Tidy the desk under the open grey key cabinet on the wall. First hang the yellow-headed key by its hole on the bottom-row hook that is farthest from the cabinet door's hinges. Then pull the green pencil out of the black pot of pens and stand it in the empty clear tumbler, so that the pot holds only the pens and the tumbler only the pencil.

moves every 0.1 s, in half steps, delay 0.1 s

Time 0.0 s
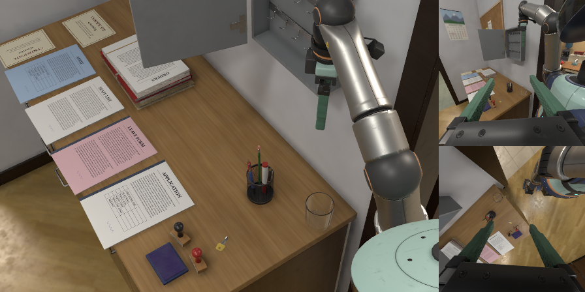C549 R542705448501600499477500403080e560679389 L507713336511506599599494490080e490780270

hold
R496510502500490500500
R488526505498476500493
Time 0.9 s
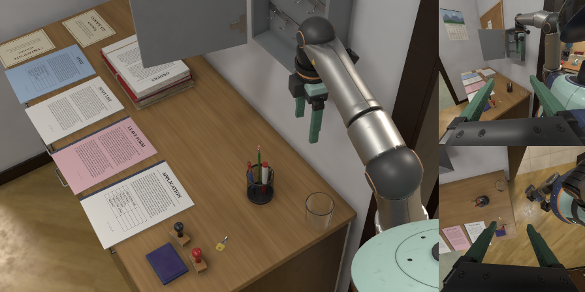C549 R534722451499600497531497405068e561679389 L507713336511506599599494490080e490780270

R470560509500444504500e472508503
R470560509500442504495e468510504
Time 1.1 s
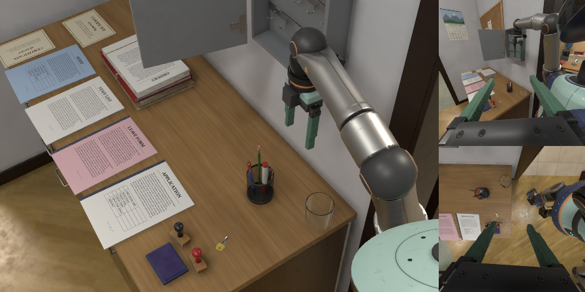C549 R531729453498600496550497414068e559680389 L507713336511506599599494490080e490780270

R471560511500442504500e474508509
R469562512500442506500e481504515
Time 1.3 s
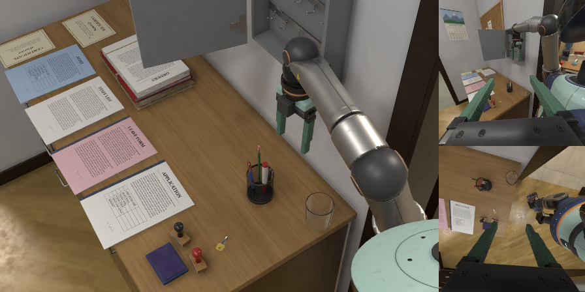C549 R528735454498600495568498426063e555681390 L507713336511506599599494490080e490780270

R468562510500442506500e477506515
R468560510500444506495
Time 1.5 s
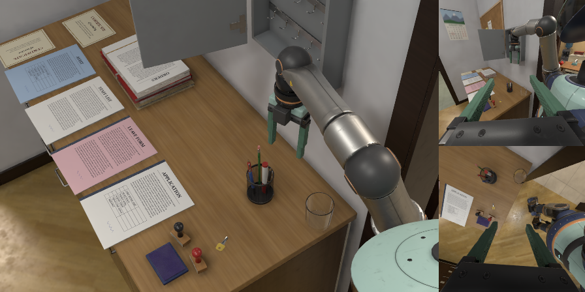C549 R524742455496600494582499443063e553681392 L507713336511506599599494490080e490780270

R468560510500444506500
R468560510500442506500e479506521
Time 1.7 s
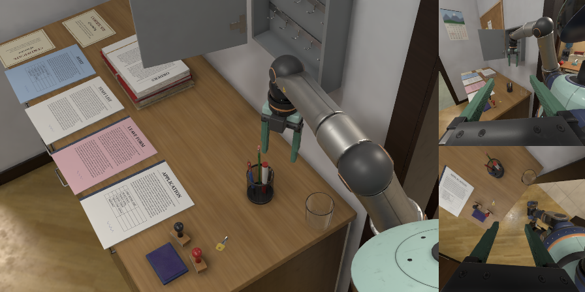C549 R521749456496600493592501461058e551682394 L507713336511506599599494490080e490780270

R468560508502442506500e475508521
R466560506502444506496e475510521
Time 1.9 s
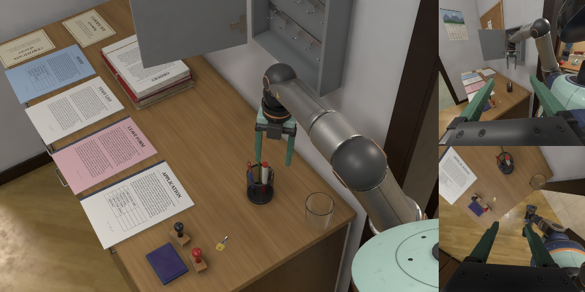C549 R518755457495600492598503482058e548682396 L507713337511506599599494490080e490780270

R468560508502444508500e475512525
R468560508502444508500e469516524
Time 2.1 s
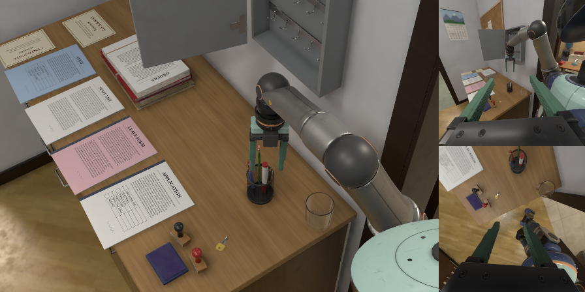C549 R514762457495600491600505504054e546683399 L507713336511506599599494490080e491780270

R466562508502442508500e469518525
R466560506502442508494e475516531
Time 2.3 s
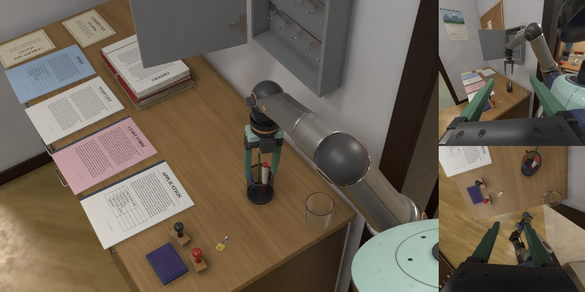C549 R511769458494599491597508525054e543685402 L507713336511506599599494490080e491780270

R468560506502442508500e475516531
R468560506502442510500e467522526
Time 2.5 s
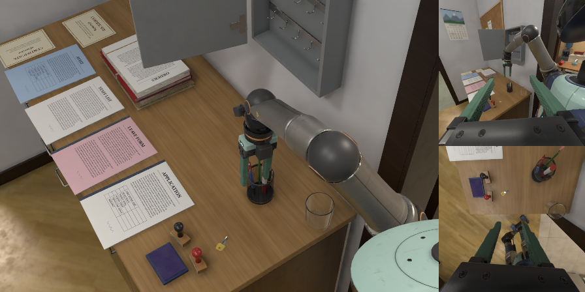C549 R506777459493599489586511550048e538688407 L507713336511506599599494490080e490780270

R468560506502444510500e461530520
R468560506502444508496e463532520
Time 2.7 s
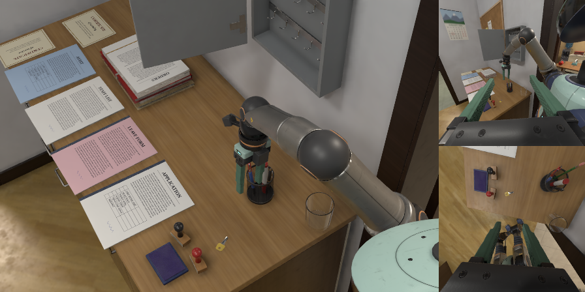C549 R504782459492599488577513563048e536689408 L507713336511506599599494490080e491780270

R470560503502442508500e461538518
R470560503504442510500e456544510
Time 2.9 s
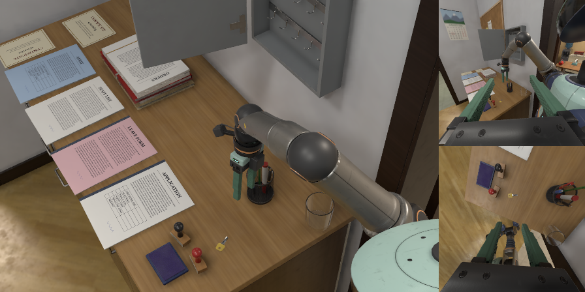C549 R500789460492599487561515578044e532693410 L507713336511506599599494490080e491780270

R472560503504444510500e454548504
R470560503504444510495e460548510
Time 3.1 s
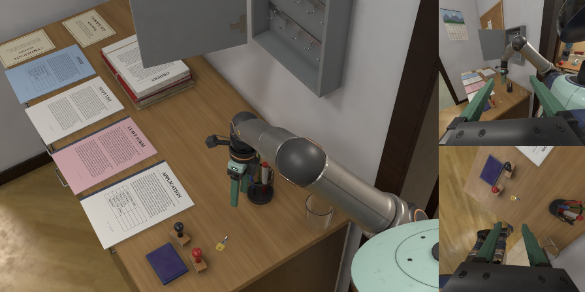C549 R496797460491599486538516591044e525700412 L507713336511506599599494490080e490779270

R470560503505444512500e462550510
R472560505503444512500e467550512
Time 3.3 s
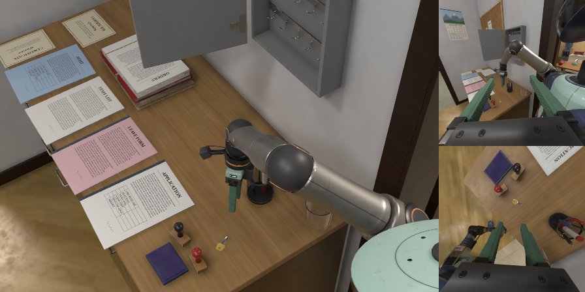C549 R493803461490598486517516597039e520706413 L507713336511506599599494490080e490780270

R472558503504442510500e466556508
R472560503505444512495e468558506
